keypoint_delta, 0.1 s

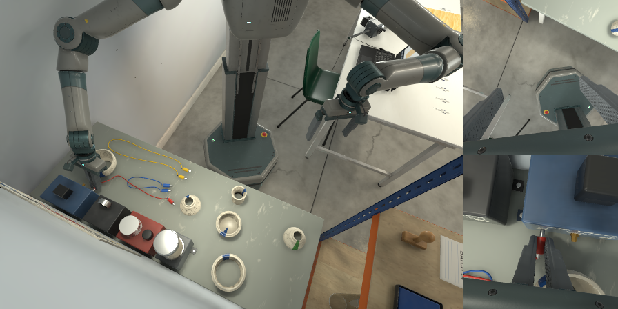R -547 980 387, -14 94 -31, -91 0 41, 14. L 366 698 482, 0 100 0, -99 0 -15, 128. Base. Camera 1034, 3 87 49, 100 -4 0

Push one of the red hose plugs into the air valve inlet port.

R494499487486498502510498491 L500500499499500501499500501
